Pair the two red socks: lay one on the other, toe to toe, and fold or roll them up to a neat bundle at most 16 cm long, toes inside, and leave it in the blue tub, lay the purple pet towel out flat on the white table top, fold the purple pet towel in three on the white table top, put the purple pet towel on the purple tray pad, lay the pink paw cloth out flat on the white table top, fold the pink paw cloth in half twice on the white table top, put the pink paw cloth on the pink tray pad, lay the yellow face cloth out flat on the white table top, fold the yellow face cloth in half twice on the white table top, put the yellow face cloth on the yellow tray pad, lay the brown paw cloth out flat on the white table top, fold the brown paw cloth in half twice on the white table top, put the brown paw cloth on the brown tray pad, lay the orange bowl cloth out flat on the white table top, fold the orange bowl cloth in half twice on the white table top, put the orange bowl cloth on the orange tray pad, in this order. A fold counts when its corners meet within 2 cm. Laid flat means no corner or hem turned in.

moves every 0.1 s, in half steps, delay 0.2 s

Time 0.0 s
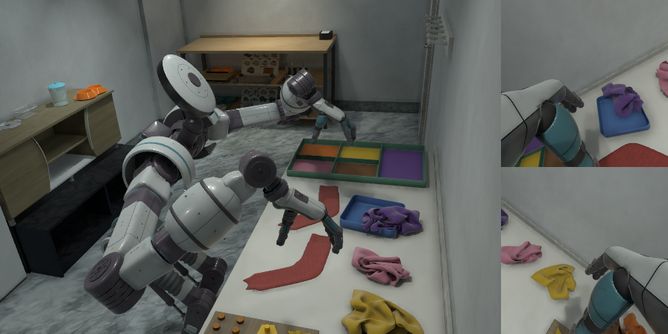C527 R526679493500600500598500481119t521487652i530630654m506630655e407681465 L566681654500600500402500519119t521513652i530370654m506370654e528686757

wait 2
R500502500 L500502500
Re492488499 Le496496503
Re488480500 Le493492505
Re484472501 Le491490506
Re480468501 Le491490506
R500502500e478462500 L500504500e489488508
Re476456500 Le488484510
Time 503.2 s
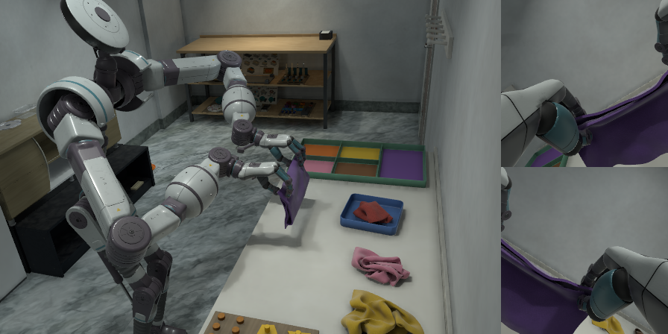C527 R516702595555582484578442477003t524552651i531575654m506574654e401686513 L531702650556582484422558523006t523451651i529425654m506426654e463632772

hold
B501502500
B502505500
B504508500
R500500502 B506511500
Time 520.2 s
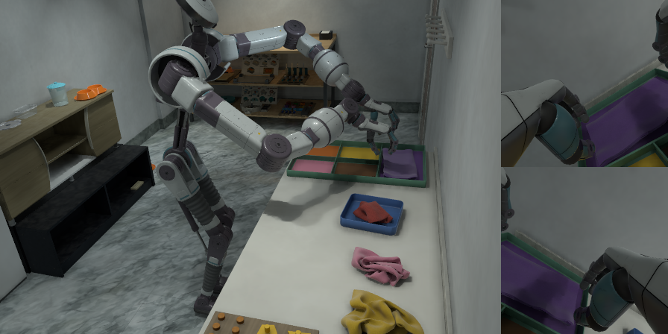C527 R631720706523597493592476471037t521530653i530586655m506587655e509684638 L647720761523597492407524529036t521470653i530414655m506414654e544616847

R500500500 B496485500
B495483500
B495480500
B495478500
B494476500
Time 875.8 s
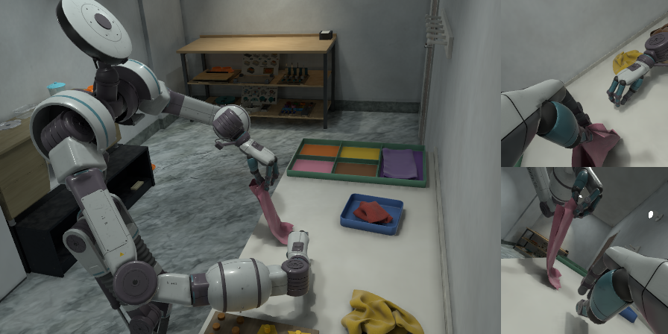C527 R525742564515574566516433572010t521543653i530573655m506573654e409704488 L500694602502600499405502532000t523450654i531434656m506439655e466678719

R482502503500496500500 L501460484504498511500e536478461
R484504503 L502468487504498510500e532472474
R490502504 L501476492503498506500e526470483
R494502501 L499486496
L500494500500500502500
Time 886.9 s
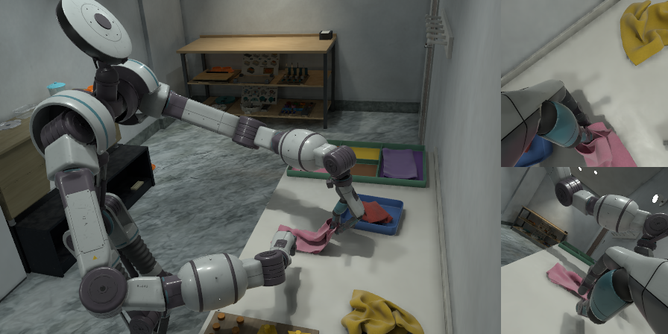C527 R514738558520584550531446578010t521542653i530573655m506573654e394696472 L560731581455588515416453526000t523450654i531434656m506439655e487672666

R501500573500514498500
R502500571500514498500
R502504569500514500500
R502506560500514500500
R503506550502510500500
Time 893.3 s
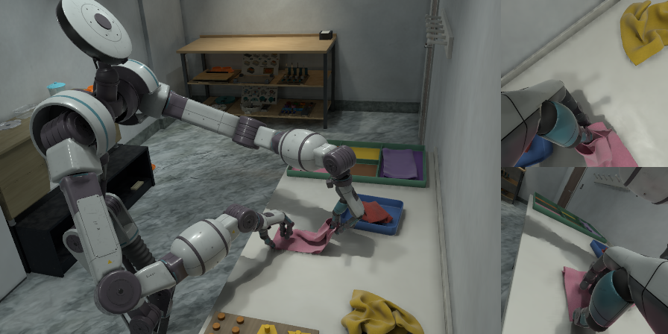C527 R509748592521596518575472560037t522529654i530586655m506586655e395710488 L560731581455588515416453526000t523450654i531434656m506439655e487672666

R511502494
R511502494t498500500
R511502494
R511502494
R510500496
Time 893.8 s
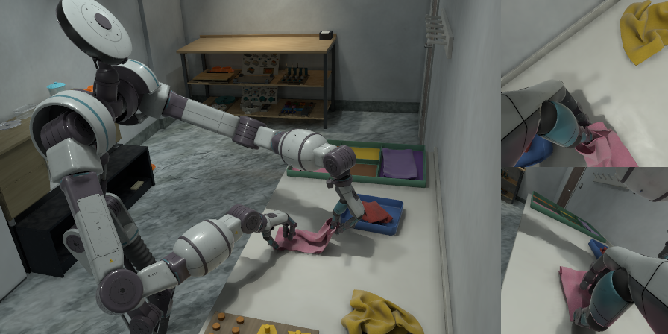C527 R512748590521596518575472560037t521529654i530586655m506586655e397709488 L560731581455588515416453526000t523450654i531434656m506439655e487673666

R508500497
R508502499t500500499
hold
R502500500
hold
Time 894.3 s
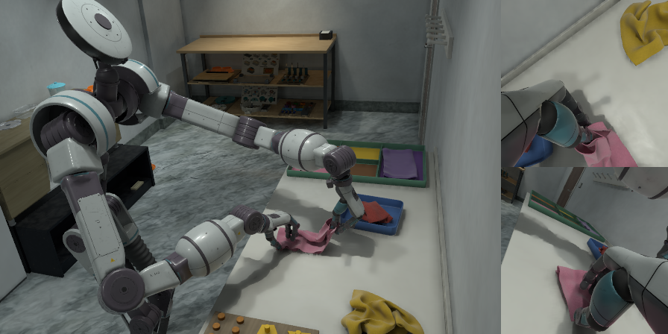C527 R513748589521596517575472561037t520529653i530586655m506586655e398709488 L560731581455588515416453526000t523450654i531434656m506439655e487672666

Rt501500500
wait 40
R500490500
R500480498i500498500m500498500
R501476494503494495500m500499500
R500480488509488492500t501505500i500495499m500498500
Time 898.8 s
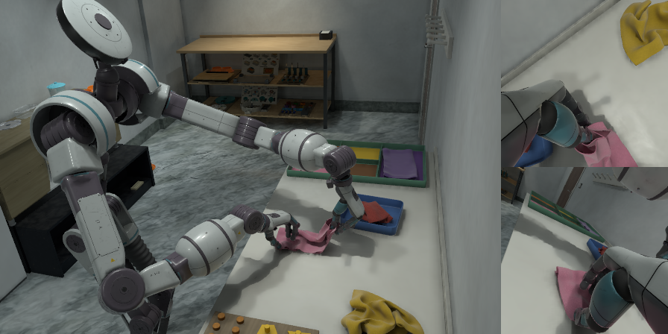C527 R514746589522596518575472560037t521529653i530586655m506586654e398708487 L560731581455588515416453526000t523450654i531434656m506439655e487673666

R500484480512484490500t500500501i500498500
R501488471514480487500t500503501i500496500m500495500
R505492471516478485500t500503500i500496500m500495500
R510496474518478485500t500506500i500494500m500495500
R515500481516480487500t500506500i500496500m500495500
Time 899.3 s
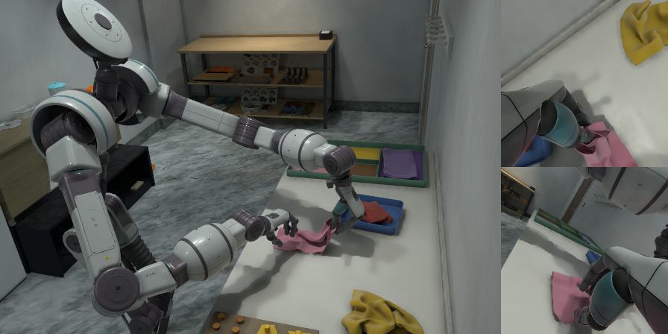C527 R514741585528591531561459567028t522532654i530580655m506581655e398698476 L560731581455588515416453526000t523450654i531434656m506439655e487672666

R520502486514482489500e508492499
R525502494515482491500t500505500i500498500m500497500
R527504501517482491500t500506498i500495499m500498499
R529500503515484491500t501513496i500490497m500496498
R525502506511488492500t499500500i500499500m500499500
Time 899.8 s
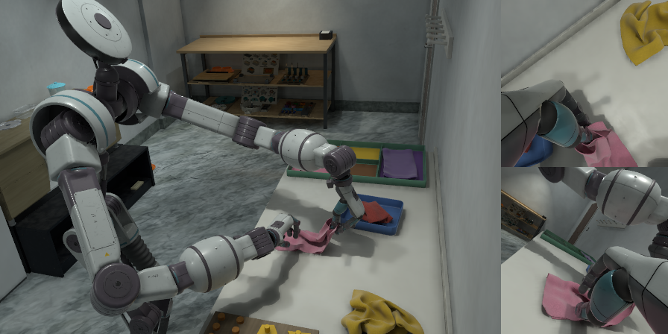C527 R520741583530583548544444570015t522540653i530575655m506576654e400698477 L560731581455588515416453526000t523450654i531434656m506439655e487672666

R517500503507494495500t500504499i500498499m500498500
Rt501509497i500496498m500497499
Rt500496501i500502501m500501501
Rt500500501i500500501m501500500
R500500500t499492503i500506502m500502501
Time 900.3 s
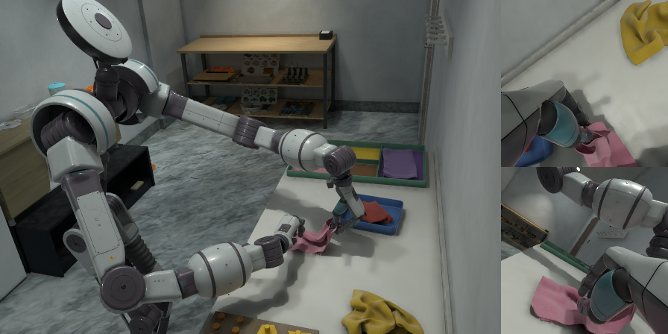C527 R523741584530579554538438569000t522550650i530568652m506572653e401704484 L560731581455588514416453526000t523450654i531434656m506439655e487672666

hold
hold
hold
hold
hold
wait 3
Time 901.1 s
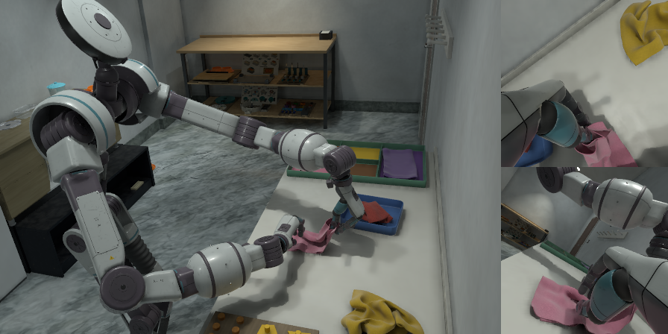C527 R523741584530579554538438569012t521542653i530574654m506574654e401704484 L560731581455588515416453526000t523450654i531434656m506439655e487672666

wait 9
R500500502t500499500
R501500508496502503500t500498500i500501500m500502500
R502500514491506508500i500502500
R499498518486510511500t500496500i500504500m500504500
R496498521482514513500t500498500i500502500m500502500
R490500522480514514500t500495500i500504500m500505500
R488500522480514514500t500499500i500501500m500501500e526472487
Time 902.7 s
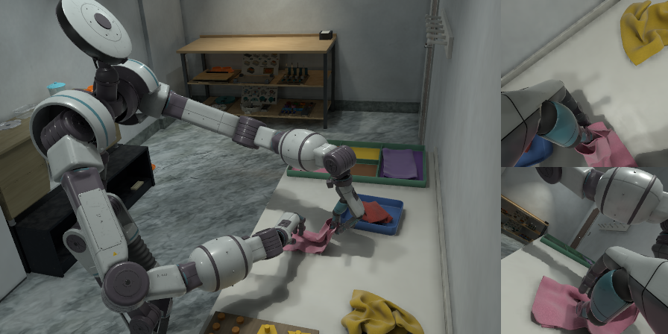C527 R523741587527585544547448571018t521539653i530577654m506577654e407695478 L560731581455588515416453526000t523450654i531434656m506439655e487672666

R483502521480516516500t500496500i500504500m500504500
R479504520478518516500t500499500i500501500m500501500
R480502512480516512500t500496500i500504500m500504500
R477508508485512509500t500494500i500506500m500505500
R474516504493506505500
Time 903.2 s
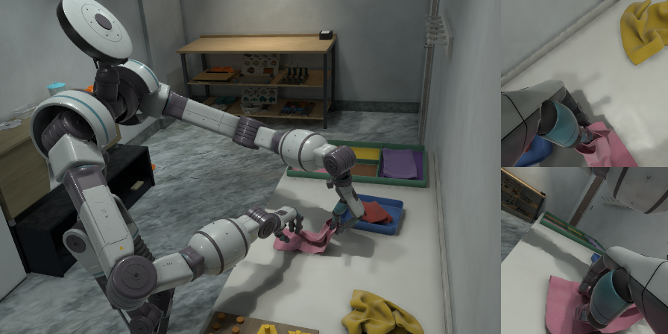C527 R518742591521595525563468571026t521535653i530581654m506581654e410694479 L560730581455588514416453526000t523450654i531434656m506439655e487672666

R476518502496502503500
R484514501
hold
hold
hold
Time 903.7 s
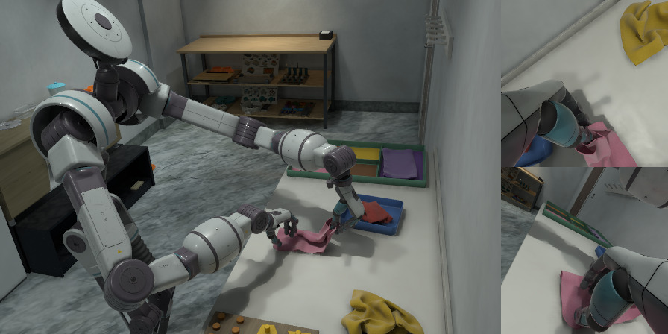C527 R513746592519596520566472570036t521530653i530586654m506586654e407697480 L560731581455588515416453526000t523450654i531434656m506439655e487673666

hold
R498502498
R496502499
R494504499
R494504499
R492506499
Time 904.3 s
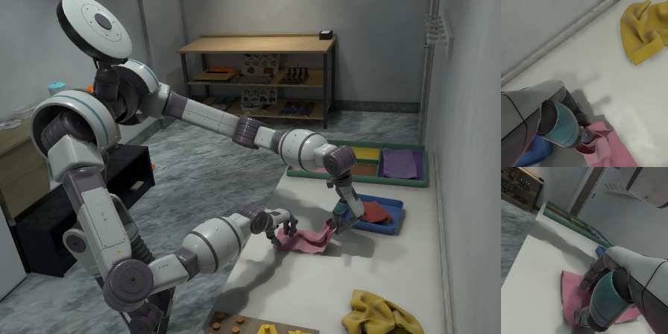C527 R512746592519596520565472570036t521530653i530586654m506586654e407697480 L560731581455588515416453526000t523450654i531434656m506439655e487673666

R491506497
R491506497
R491504497
R494504499
R496504499
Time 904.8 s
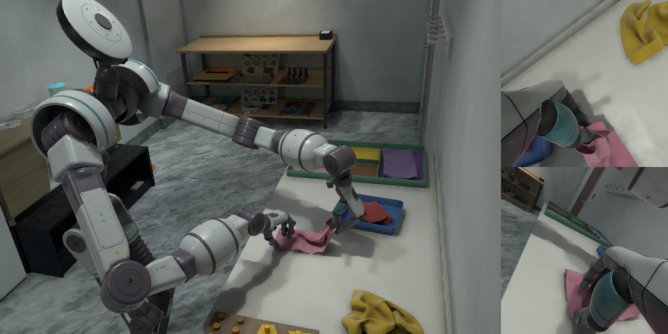C527 R510747591519596521565472570036t521530653i530586654m506586654e405698479 L560731581455588514416453526000t523450654i531434656m506439655e487673666

hold
hold
Rt501499500
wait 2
R502500498
R504500497t501499501
R508500497
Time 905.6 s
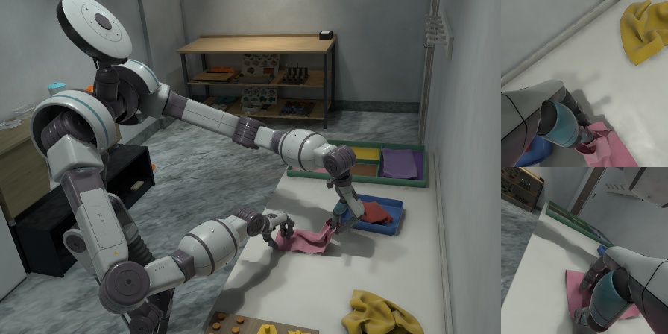C527 R510748591519596520565472570036t521530653i530586654m506586654e405698479 L560731581455588515416453526000t523450654i531434656m506439655e487673666

R511500496t500499501
R513502496
R513502496
R515502493
R515502493
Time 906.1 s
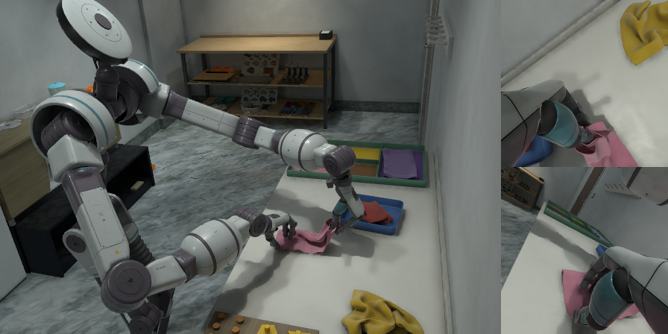C527 R512748590519596520565472570036t522530654i530586654m506586654e406697479 L560731581455588515416453526000t523450654i531434656m506439655e487673666

R513502494
R510502496t499498499
hold
R502504502
Rt498498500
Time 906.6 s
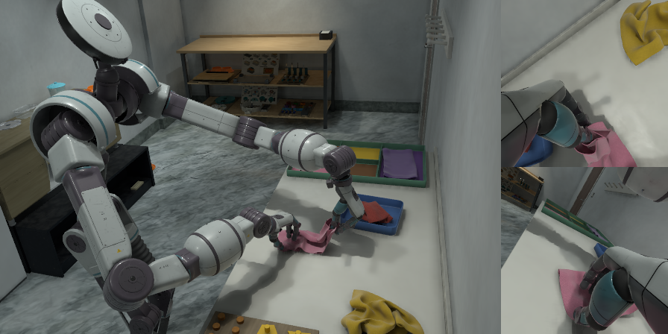C527 R515748589519596520566472570036t522530653i530586654m506586654e408696479 L560731581455588515416453526000t523450654i531434656m506439655e487673666

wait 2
Rt499499501 L504500499
L508500497
L511500496
L513502496
R500504500 L514502498
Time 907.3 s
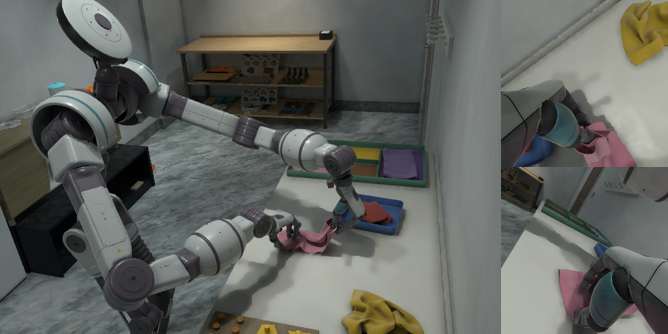C527 R515748589519596520566472570036t521529653i530586654m506586654e408696480 L561731580455588514416453526000t523450654i531434656m506439655e487672665

L516502497
L515500495
L513500496
L511500496
L510502498
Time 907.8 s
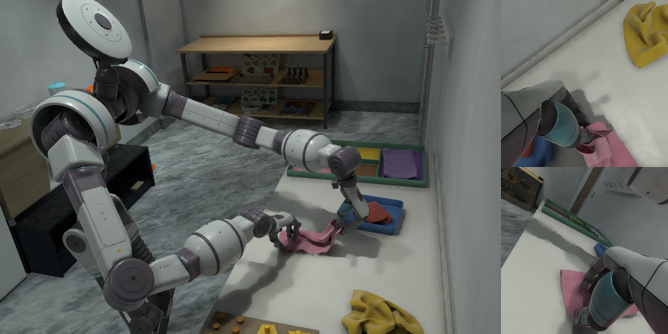C527 R515748589519596520566473570036t521530653i530586654m506586654e408696479 L564731579455588514416453526000t523450654i531434656m506439655e488670661

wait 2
L500500500
hold
R500502500
R500492500
R500482498t500501500i500499500m500499500
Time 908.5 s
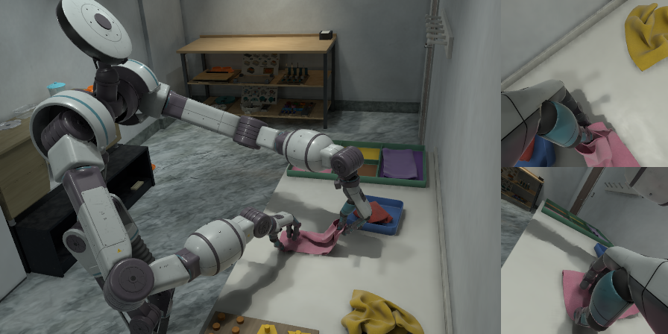C527 R515748589519596520566472570036t521530653i530586654m506586654e408696479 L566731579455588515416453526000t523450654i531434656m506439655e488670660

R501474492505496495500t500503499m501500500
R499476482511490492500t501510498i500495499m500498499
R500482465516486487500t500503500i500498500m500498500
R504486455520484484500t500503501i500496501m500496501e483460458
R513494457522484486500t500501501i500498501m500497501e480484477
